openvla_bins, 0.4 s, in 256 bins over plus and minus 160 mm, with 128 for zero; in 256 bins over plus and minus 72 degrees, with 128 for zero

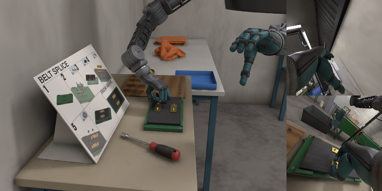R 63 38 1069, 3 95 32, 89 12 -44, 4, tips 17 32 107, 18 59 107, 7 43 74, -10 40 66. L 227 -71 609, -53 78 -34, 40 58 71, 96, tips 15 12 123, 21 -106 124, 4 -106 125, -13 -107 122. Base. Camera 479, -2 -92 -39

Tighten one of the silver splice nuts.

129 128 129 127 65 106 12 128 128 128 128 129 129 128 128 128 128 128 128 128 128 128 128 128 128 255 128 128 128 128 128 128 128 128 128 128 128 128 128 128 128
